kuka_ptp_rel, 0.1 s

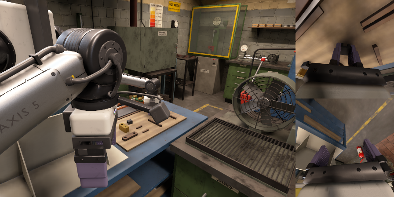R joints 38 72 -25 135 89 -110 54, 347 -357 299, 0 0 -100, 0 -100 0, 94. L joints 32 49 -44 93 56 -88 -63, 493 365 32, -1 0 -100, 100 -4 -1, 23. Torso joints 428. Base. Camera 411 -615 510, 5 93 -37, 100 -5 3

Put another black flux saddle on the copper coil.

L: GRIP(20.3)
